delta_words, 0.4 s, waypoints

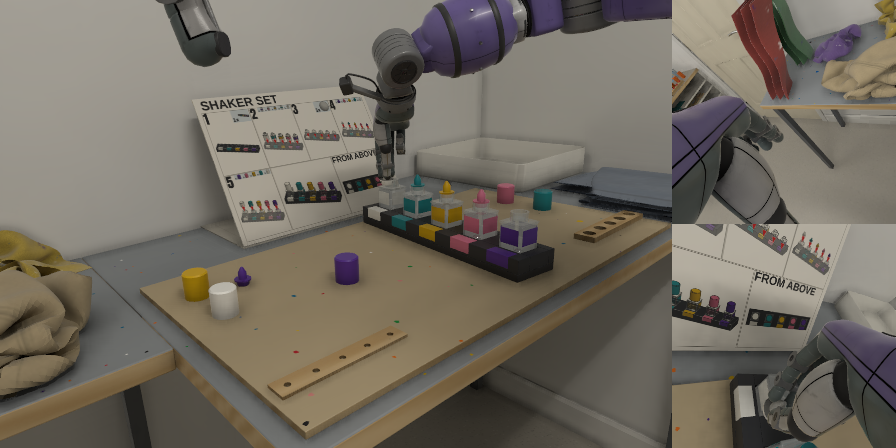R 83 194 935, 0 100 -1, 3 1 100, 4, tips 15 37 124, 23 57 125, 6 57 125, -10 42 57. L -106 -13 201, 0 100 0, 99 0 -11, 96, tips 15 12 123, 21 -106 124, 4 -106 125, -13 -107 122. Base. Camera 318, -2 30 95, 100 5 0

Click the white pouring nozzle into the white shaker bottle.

R right 16 up 1 away 46 ccw 1 close 4t501510496i499494498m500495498r500501499 L right 0 B500500500
